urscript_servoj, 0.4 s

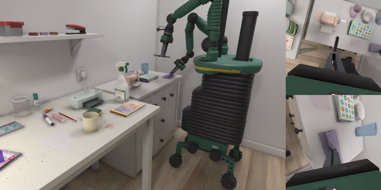R joints -24 48 -13 140 1 -46 -75, 473 -141 793, 64 3 -77, 77 3 64, 4. L joints 14 -6 -3 131 4 44 -19, 377 279 1029, 20 1 -98, 0 -100 -1, 10. Torso joints 620. Base. Camera -278 1629 1241, 49 -80 -34, -85 -53 2
servoj([-0.4261, 0.8366, -0.2222, 2.4430, 0.0257, -0.7982, -1.3020]) # right
rq_move(246) # right
servoj([0.2370, -0.1126, -0.0496, 2.2854, 0.0622, 0.7757, -0.3237]) # left
rq_move(232) # left
set_torso([0.620])
set_base([0.000, 0.000, 0.0000])

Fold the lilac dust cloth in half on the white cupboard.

servoj([-0.4589, 1.0284, -0.1956, 2.4775, 0.1304, -1.1558, -1.2878]) # right
rq_move(255) # right
servoj([0.2370, -0.1138, -0.0496, 2.2868, 0.0622, 0.7752, -0.3237]) # left
rq_move(254) # left
set_base([0.000, 0.000, 0.0001])
